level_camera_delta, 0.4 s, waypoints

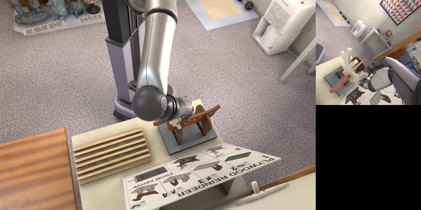R 72 529 289, -3 100 8, 88 -2 47, 21, tips 12 22 105, 18 55 105, 4 54 105, -11 53 102. Base. Camera 794, 3 85 52, 100 -4 0

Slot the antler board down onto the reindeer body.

R490436524500500500506t500497499i500504500m500504500r500507500 B500500500
